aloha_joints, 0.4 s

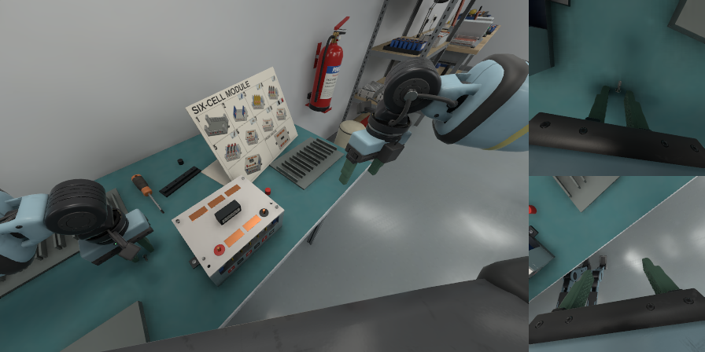R joints 124 60 -89 114 -83 96 -137, 450 -291 160, 0 0 -100, 21 -98 0, 80. L joints 107 62 -95 126 80 -82 -82, 394 272 18, -1 0 -100, -56 83 1, 26. Torso joints 420. Base. Head -9 47. Camera 186 -12 478, 67 -10 -73, -15 -99 0
[1.862, 1.087, -1.661, 2.197, 1.390, -1.438, -1.424, 0.24, 2.160, 1.042, -1.552, 1.997, -1.441, 1.676, -2.389, 0.73, 0.420, 0.000, 0.000, 0.000, -0.151, 0.821]

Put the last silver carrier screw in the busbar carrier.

[1.847, 1.085, -1.667, 2.189, 1.373, -1.425, -1.425, 0.00, 2.159, 1.042, -1.552, 1.996, -1.441, 1.676, -2.389, 0.73, 0.420, 0.000, 0.000, 0.000, -0.151, 0.821]
